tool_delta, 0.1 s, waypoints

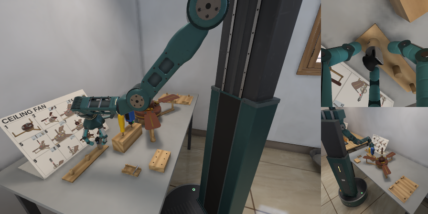R -339 469 631, 0 100 0, 1 0 -100, 49, tips 0 -33 152, 29 17 152, -29 16 152. Base. Camera 1249, -1 41 91, 100 3 0

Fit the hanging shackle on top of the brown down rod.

R500500512500500500501t500500500i501501500m499501500 B500500501
